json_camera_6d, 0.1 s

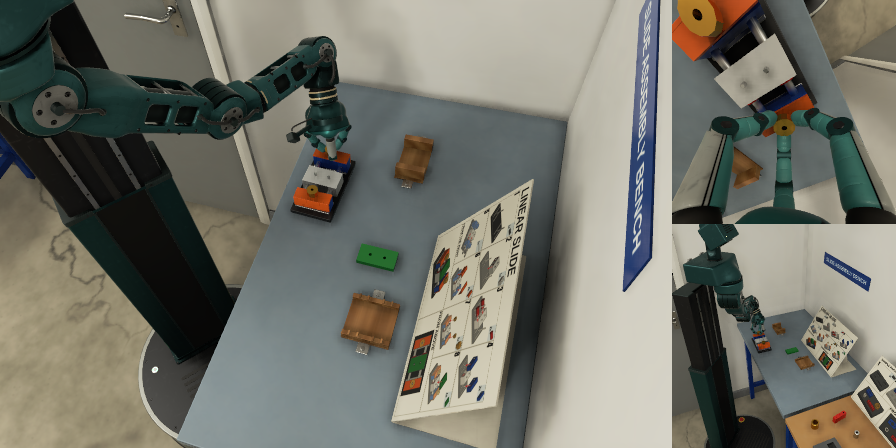R -13 -175 1365, 7 50 87, -16 -85 50, 20, tips 0 -18 152, 16 9 152, -15 9 152. Base. Camera 1128, -6 -54 -84
{"arm": {"position": [-0.013, -0.175, 1.365], "rotation": [-0.985, 0.170, -0.018, -0.156, -0.852, 0.500], "gripper": 0.020, "thumb": [0.000, -0.018, 0.152], "index": [0.016, 0.009, 0.152], "middle": [-0.015, 0.009, 0.152]}, "base": [0.000, 0.000, 0.000]}

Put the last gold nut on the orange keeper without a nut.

{"arm": {"position": [-0.011, -0.174, 1.364], "rotation": [-0.986, 0.168, -0.016, -0.153, -0.852, 0.500], "gripper": 0.005, "thumb": [0.000, -0.010, 0.149], "index": [0.003, 0.003, 0.146], "middle": [-0.002, 0.004, 0.146]}, "base": [0.000, 0.000, 0.000]}
